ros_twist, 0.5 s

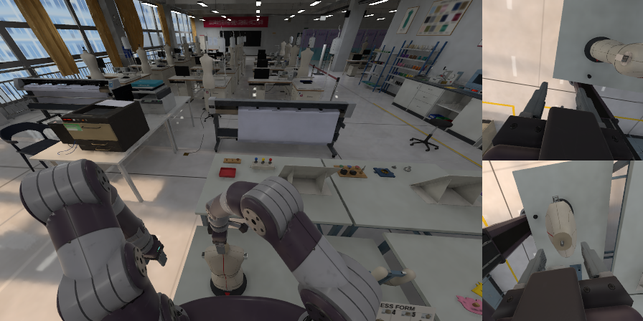R 342 87 513, -1 0 -100, 100 0 -1, 70. L 274 343 484, 0 -1 -100, -6 -100 1, 57. Base. Camera 28 5 1176, 79 2 -61, 3 -100 0

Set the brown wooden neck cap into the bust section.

right_twist: {linear: {x: 0.004, y: -0.047, z: 0.002}, angular: {x: 0.01, y: -0.01, z: -0.12}}
right_gripper: {position: 0.070}
left_twist: {linear: {x: 0.000, y: 0.000, z: 0.000}, angular: {x: 0.00, y: 0.00, z: 0.00}}
left_gripper: {position: 0.057}
cmd_vel: {linear: {x: 0.000, y: 0.000}, angular: {z: 0.000}}
